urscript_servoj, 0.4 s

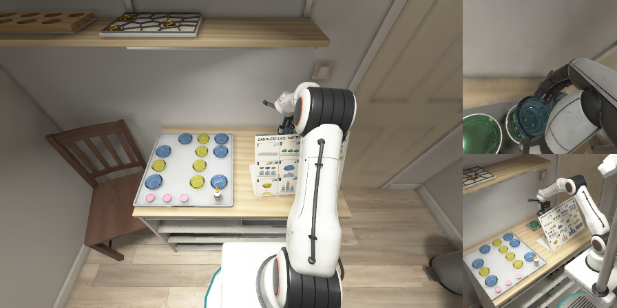R joints 7 43 85 -56 33 64, 789 -154 103, 0 0 -100, 74 -68 0, 79, tips 22 14 176, 34 115 178, 9 115 178, -15 61 79, -31 60 72. Torso joints 586. Base. Head 0 50. Camera 19 156 828, 64 0 -77, 0 -100 0
servoj([0.1281, 0.7581, 1.4755, -0.9696, 0.5766, 1.1229])
rq_move(106)
set_thumb([0.022, 0.014, 0.176])
set_index([0.034, 0.115, 0.178])
set_middle([0.009, 0.115, 0.178])
set_ring([-0.015, 0.061, 0.079])
set_little([-0.031, 0.060, 0.072])
set_torso([0.586])
set_base([0.000, 0.000, 0.0000])
set_head([-0.0012, 0.8808])

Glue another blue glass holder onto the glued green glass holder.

servoj([0.1588, 0.7934, 1.4675, -0.9932, 0.5279, 1.1563])
rq_move(134)
set_thumb([0.023, 0.027, 0.175])
set_index([0.033, 0.107, 0.177])
set_middle([0.009, 0.110, 0.177])
set_ring([-0.015, 0.062, 0.079])
set_little([-0.030, 0.060, 0.072])
set_base([0.000, 0.000, 0.0003])
